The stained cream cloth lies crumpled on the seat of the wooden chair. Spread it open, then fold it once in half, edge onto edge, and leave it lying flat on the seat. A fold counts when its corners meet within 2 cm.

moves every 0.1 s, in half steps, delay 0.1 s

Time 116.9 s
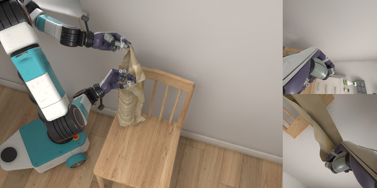C561 R499776415596474486514500599000t515542623i523556622m507550624r491532578l482532570e447725343 L493739432586493450455444430000t516460623i523448620m508451624r492472564l483469556e382755487

Ri500496499
Ri500496499
Ri500496498
Rt500504498i500497499m499496498
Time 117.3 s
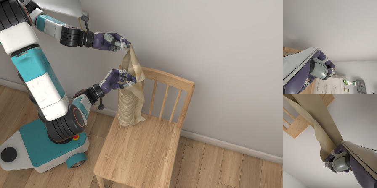C561 R499776415596474486514500599000t515542624i524553621m507551625r491532578l482532570e447725343 L493739432586493450455444430000t516460623i523448620m508451624r492472564l483469556e382755487

Rt501511495i499497499m499492496r500499498l501500499
Rt501518491i498494498m498489494r500499496l501499497
Rt502521489i497492497m498488493l502499496
Rt502520490r500499496l502499496
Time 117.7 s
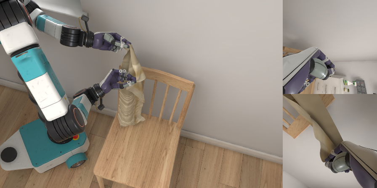C561 R499776415596474486514500599000t516544623i524552620m506550624r491531577l482532569e447725343 L493739432586493450455444430000t516460623i523448620m508451624r492472564l483469556e382755487

Rr500499496l502500496
Rr500499496l501499496
Rr500499496l501499496
Rr500499496l501499496
